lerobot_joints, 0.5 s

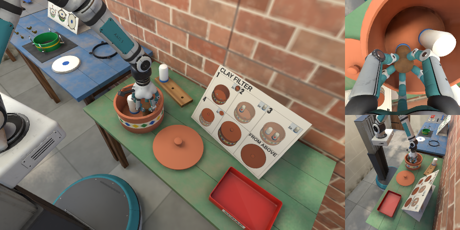R joints 24 36 115 0 29 -22, 492 -190 119, 0 0 -100, 100 -4 0, 40, tips 0 -27 146, 29 -10 146, 17 25 146, -16 22 146, -24 -7 146. Torso joints 755. Base. Camera 15 -578 805, 55 29 -78, 47 -88 0
{"j1.pos": 23.9, "j2.pos": 36.0, "j3.pos": 114.6, "j4.pos": 0.5, "j5.pos": 29.3, "j6.pos": -21.7, "grip.pos": 25, "thumb_x.pos": 0.0, "thumb_y.pos": -26.8, "thumb_z.pos": 145.6, "index_x.pos": 28.7, "index_y.pos": -9.8, "index_z.pos": 145.8, "middle_x.pos": 17.5, "middle_y.pos": 24.7, "middle_z.pos": 146.1, "ring_x.pos": -16.1, "ring_y.pos": 21.5, "ring_z.pos": 146.0, "little_x.pos": -24.3, "little_y.pos": -7.4, "little_z.pos": 146.3, "t1.pos": 755.0, "forward.pos": 0.0, "left.pos": 0.0, "turn_left.pos": 0.0}

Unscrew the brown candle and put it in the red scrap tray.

{"j1.pos": 23.6, "j2.pos": 36.4, "j3.pos": 114.0, "j4.pos": 0.4, "j5.pos": 29.7, "j6.pos": -81.5, "grip.pos": 16, "thumb_x.pos": 0.0, "thumb_y.pos": -2.8, "thumb_z.pos": 132.6, "index_x.pos": -5.3, "index_y.pos": 0.2, "index_z.pos": 124.8, "middle_x.pos": -0.7, "middle_y.pos": -7.0, "middle_z.pos": 124.0, "ring_x.pos": 7.9, "ring_y.pos": -3.4, "ring_z.pos": 123.0, "little_x.pos": 8.7, "little_y.pos": 5.6, "little_z.pos": 123.3, "t1.pos": 754.9, "forward.pos": -0.2, "left.pos": 0.2, "turn_left.pos": 0.0}
